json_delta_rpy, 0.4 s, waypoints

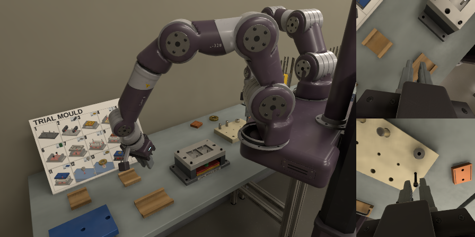R 374 -346 92, 0 0 -100, 45 -89 0, 18. L 393 334 149, 12 -39 -91, -96 -30 0, 14. Base. Camera -158 729 644, 63 -64 -44, -73 -68 -5

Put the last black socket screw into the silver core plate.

{"right": {"position": {"x": 1.4, "y": 1.0, "z": 0.3}, "grip": 0.09}}
